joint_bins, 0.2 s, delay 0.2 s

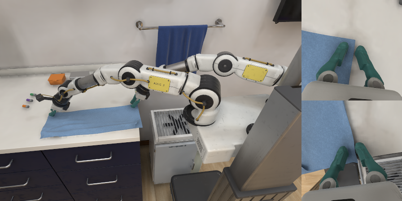R joints -60 74 16 41 -2 38 150, 293 438 923, 0 50 -87, 100 4 2, 14. L joints 67 76 -10 41 6 24 20, 277 837 923, 14 63 -76, 99 -4 15, 14. Torso joints 699. Camera -406 436 1523, 76 -10 -64, -12 -99 1

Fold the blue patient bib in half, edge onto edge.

127 112 128 145 128 126 130 49 136 103 142 160 126 118 105 67 128
